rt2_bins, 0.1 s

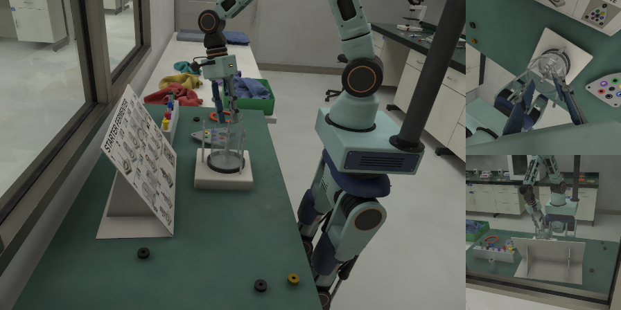R 399 -57 207, -22 24 -95, 67 -67 -32, 46. Base. Camera 451 933 642, -7 -86 -50, -100 4 8

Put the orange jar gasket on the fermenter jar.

0 128 128 128 128 128 128 169 128 128 128
